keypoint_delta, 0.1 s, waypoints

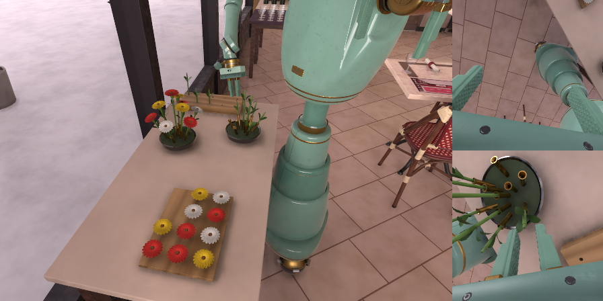R 41 591 1134, 12 91 -39, -82 32 48, 22. L 295 158 507, 0 100 0, -49 0 87, 110. Base. Camera 1551, 0 63 77, 100 0 0

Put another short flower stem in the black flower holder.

R451490539488520540487508544 L500499500500501500500501500 B500500500
